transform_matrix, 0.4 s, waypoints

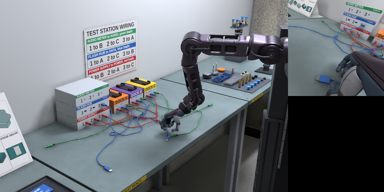R 92 -558 879, 45 -6 -89, -13 -99 0, 15, tips 14 20 91, 14 58 92, 5 37 62, -9 34 55, -18 33 50. Base. Camera 1568 -319 1642, -90 -22 -37, -24 97 1
matrix: 0.884 -0.130 0.450 0.092 -0.117 -0.991 -0.058 -0.558 0.453 -0.002 -0.891 0.879; gripper: 0.015; thumb: 0.014 0.020 0.091; index: 0.014 0.058 0.092; middle: 0.005 0.037 0.062; ring: -0.009 0.034 0.055; little: -0.018 0.033 0.050
base: 0.000 0.000 0.000

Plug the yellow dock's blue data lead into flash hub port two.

matrix: 0.881 -0.143 0.450 0.107 -0.129 -0.990 -0.063 -0.565 0.454 -0.002 -0.891 0.850; thumb: 0.014 0.021 0.090; index: 0.014 0.057 0.092; middle: 0.005 0.037 0.063; little: -0.018 0.033 0.049
